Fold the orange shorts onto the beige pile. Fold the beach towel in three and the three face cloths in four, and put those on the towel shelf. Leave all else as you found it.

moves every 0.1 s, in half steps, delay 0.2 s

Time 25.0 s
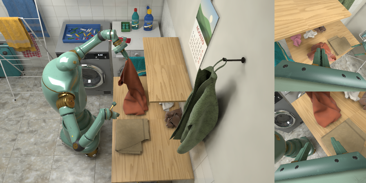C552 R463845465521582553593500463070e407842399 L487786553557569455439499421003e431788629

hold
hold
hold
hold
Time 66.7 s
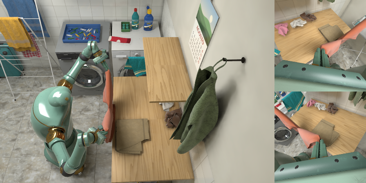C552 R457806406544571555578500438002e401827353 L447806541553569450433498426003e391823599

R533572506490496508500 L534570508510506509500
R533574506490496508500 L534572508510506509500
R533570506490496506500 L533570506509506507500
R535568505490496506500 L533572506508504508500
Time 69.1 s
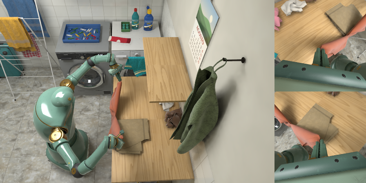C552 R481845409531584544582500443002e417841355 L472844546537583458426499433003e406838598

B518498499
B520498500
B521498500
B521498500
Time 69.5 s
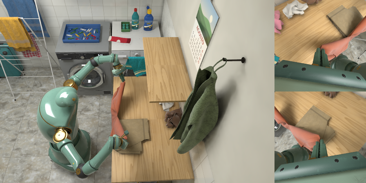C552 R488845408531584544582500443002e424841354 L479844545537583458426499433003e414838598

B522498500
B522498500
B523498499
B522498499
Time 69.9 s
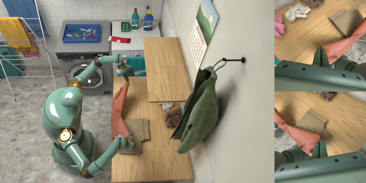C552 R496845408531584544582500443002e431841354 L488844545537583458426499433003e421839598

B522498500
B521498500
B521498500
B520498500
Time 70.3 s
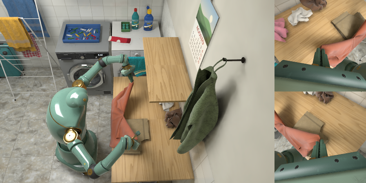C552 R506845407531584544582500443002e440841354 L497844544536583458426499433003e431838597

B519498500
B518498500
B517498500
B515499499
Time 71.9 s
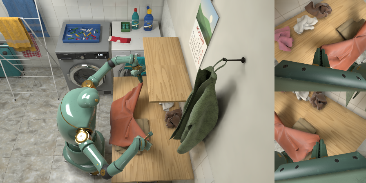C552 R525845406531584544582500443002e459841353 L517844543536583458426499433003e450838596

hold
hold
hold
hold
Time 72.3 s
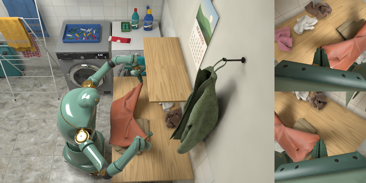C552 R525845406531584544582500443002e459841353 L516844543536583458426499433003e450838596

hold
R506522504500498500500 L505524507501504502500
R515546509498496501500 L513550512503506501500
R520558511496496502500 L519564516503506501500
R518554512496496502500 L517562515503506501500
R516554513496494502500 L513562516503508501500
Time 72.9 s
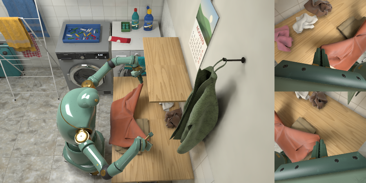C552 R526850407530585544583500444002e460844353 L518849544535584458424499435003e450841597

R519554514 L516562517503508501500
R530552509498498501500 L529558512
R539546506 L539550506
R545544505 L545546503500500500500
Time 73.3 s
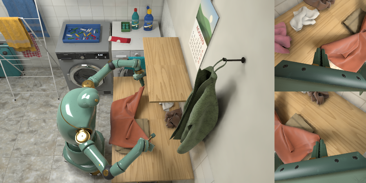C552 R531863410527586543585500447002e463850355 L522864548531585457421499439003e451850597

R545544505 L545544503
R545542505 L543542504
R545542505 L545542505
R547538504 L547538504502500499500
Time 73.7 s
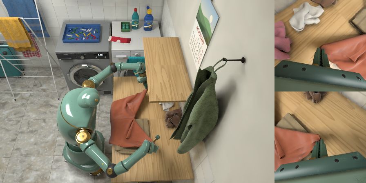C552 R540872411526587543585500448002e467854359 L531873549530585457420498440003e455853594

R548530502498500501500 L546532503
R546526501496500502500 L546530501504498500500
R546526503 L548530502
R546526503497502499500 L548530502504500500500
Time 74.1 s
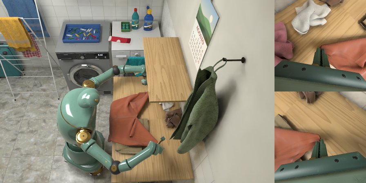C552 R550880412525587543585501448002e473857366 L541882550530585457420498440003e461857588

R542524502497502499500 L544528501
R524514501 L526516500
L509504501502498499500
hold
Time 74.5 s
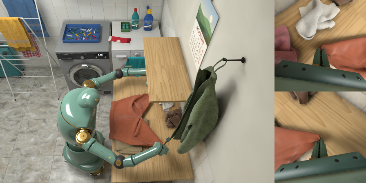C552 R560886413525588541585501448002e479857375 L551889550528587459420498440003e468857579

R498498501498500501500
R500500500
hold
hold
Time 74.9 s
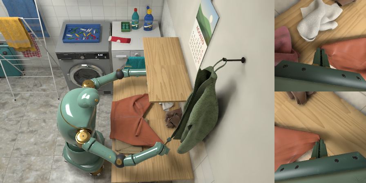C552 R561887413525588540585500448002e480857377 L552889550529587460421499439003e469857578

hold
R501514497496500502500 L499508498503500501500
R502530495493500503500 L500518496506500504500
R502540495493500505500 L502524495507500506500
R502538495493500505526 L500524496507500506525
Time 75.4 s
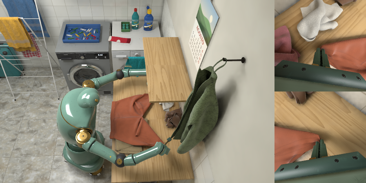C552 R561888413524589539585500448002e480857377 L552890550529587461421499439003e469857578

R501524497 L498514496
L500504500503500501500
L498498501
R497496499 L498496501
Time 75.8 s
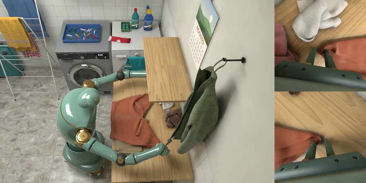C552 R561895412521591535585500448028e481859379 L552895549525590464421498439028e471858575

R502484495 L502488504497500499500
R505472491503500497500 L505476507496500495500
R507466491505500496505 L505470507496500495504
R506468489507500495500 L506468508496500495500
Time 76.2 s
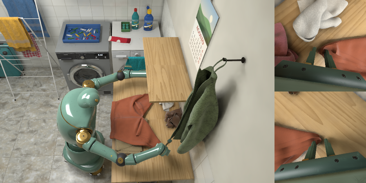C552 R562894411522591535585500448028e481857379 L553893550526590464421498439028e471857575

R507466491507500497500 L506468508494500496500
R504466490506500498507 L502468510494500496503
R487458490503500497500 L487458510
R470446491503500497505 L471446508497500497505
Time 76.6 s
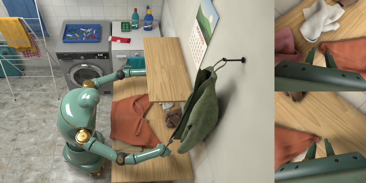C552 R563888409524589539585500448028e481855380 L554888551528588461421499439032e471855575

R461440490505500496500 L462438507497500497500
R457442496504500498506 L459444506497500497506
R440456507499500503500 L443458493501500502500
R419470518492500506506 L423472482507502506506
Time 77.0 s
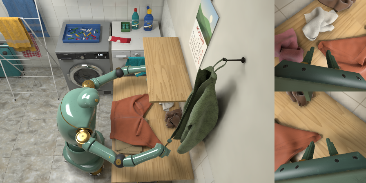C552 R559877407526587542585499448040e478853374 L550878553530586459421499439040e468853580

R408478523489500509500 L414478475510502509500e463482541
R406478524489500509506 L411482474511500511506
R406478524489498509500 L411484474511500511500
R406480524489498511506 L412486476511502511506
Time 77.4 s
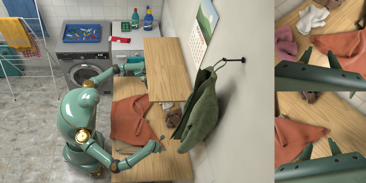C552 R544870410524590537585499447052e472851364 L536870550528588462421500439052e460850589

R405476522487500512500 L414484475511502511500
R405474522487500510506 L414486475512500513506
R407476521489498509500 L414484475512500513500
R413480521489498511500 L419482477511500511500
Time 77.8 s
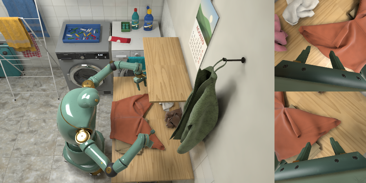C552 R525866414519594529585499447064e465846357 L517867545523592469421499439064e453846595

R444488512 L447488487
R478496505
L497500499
L499500498501502502500
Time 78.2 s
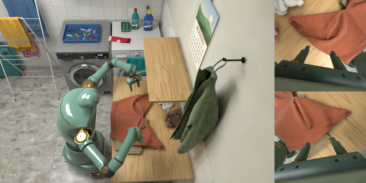C552 R508862417515596522585499448070e461840355 L502864540518595476421499439070e449840598

hold
hold
hold
hold
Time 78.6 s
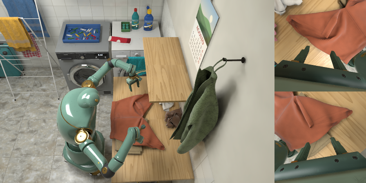C552 R508862417514597522585500448070e461840355 L502864540516596476421499439070e449840597

R499498503
hold
hold
hold
R502518527505496496500 L506524478494506496497
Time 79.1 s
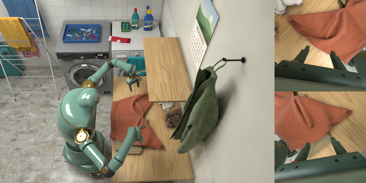C552 R508862418513597522585500448070e461840355 L502864540516596476421498439070e449840597

R506538556510490494500 L513550458489512494505
R511550569514486492500 L517562452486516493500
R511550569514486492500 L515560453485516491497
R508550568514488492500 L513560453485516489500
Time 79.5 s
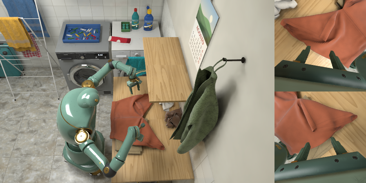C552 R509869427515595529588500453070e465845357 L505873534517594469416497445065e451847597

R509548563514488492500 L514560455487514490500
R509546544510492494500 L512554467491510495500
R507544521 L508546482497504497500
R502544510 L504544490
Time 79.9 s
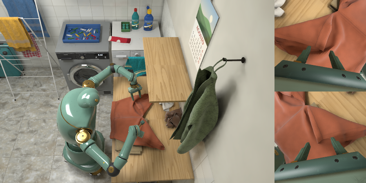C552 R511879440517591538592500460070e469855361 L508885525519590460411498454062e453857595

R501540508500500500500 L505540491
R500524506 L505524496
R499508503
hold
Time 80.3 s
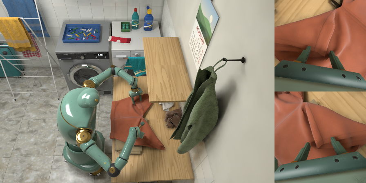C552 R512887441517591539592500460070e469859361 L509893523519589460411498454062e453861594

hold
hold
R499504503 L500504496
R500506504500500500490 L500506494500500500491
R500504504 L500504494
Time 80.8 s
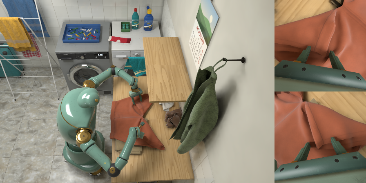C552 R512887442517591539592500460070e469860361 L509893523519589460411498454062e454862594

hold
hold
R498498501500500500490 L498498501500500500490
hold
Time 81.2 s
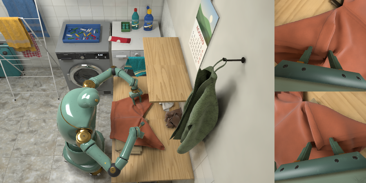C552 R512888442517591539592500460060e469860362 L509894522519589460411498454053e454862594

hold
hold
R499500498500500500490 L500498500500500500490
L500500500500500500490
hold
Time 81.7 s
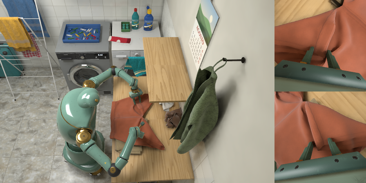C552 R512888442517591539592500460050e469860362 L509894522519589460411498454043e454862594

R498498501
R498498501500500500490 L498498501499500498490
L498498501499500498490
L498498501500500500500
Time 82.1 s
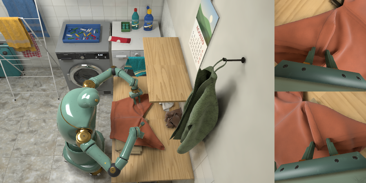C552 R512888442517591539592500460030e469860362 L510894522519589459411498454033e454862594

L499498498500500500504
hold
hold
R498498501500500500490 L498500501500500500490
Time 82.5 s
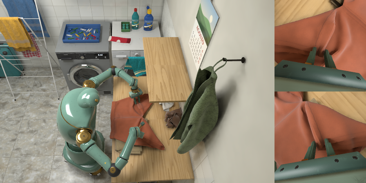C552 R512888442517591539592500460030e469860362 L510894522520589459411499454027e454862594

hold
hold
hold
R499500498500500500490 L498498501500500500491
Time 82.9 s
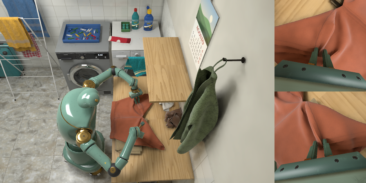C552 R512888442517591539592500460020e469860362 L509894522520589459411499454017e454862594

hold
L500498500500500500503
R498498501499500498495 L500498500500500500495
R498498501499500498495
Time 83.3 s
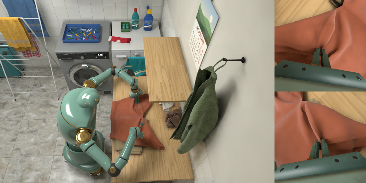C552 R512888442517591539592500460010e469860362 L509894522519589459411498454006e454862594

hold
hold
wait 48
R507486501 L506486498
R513472505 L511470495
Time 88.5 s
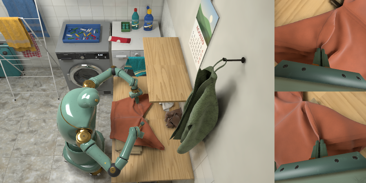C552 R512888442517591538592499460003e469860362 L509894522519589459411498454002e454862594

R516466507 L515462494
R514468507 L512462493
R514468507 L512464493
R514468507 L513464495
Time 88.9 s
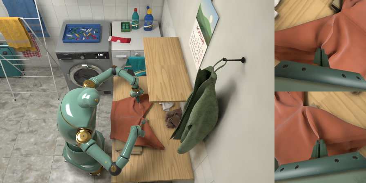C552 R514884443517591538592500460003e471858364 L512889522519589459411498454002e456860592

R508478503 L507478497
R503492501 L502492499
hold
hold
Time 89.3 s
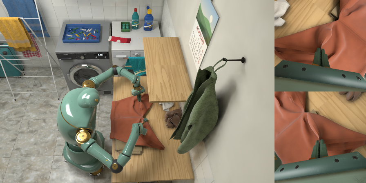C552 R517878444517591538592500460003e473854366 L514883521519589459411498454002e459856590

hold
R519490509506508498500 L517488493497492497500
R538482519511514495500 L535478486491482495500
R549478523512516493500 L544474482491480493500
R548478521510518494500 L544474482490480491500
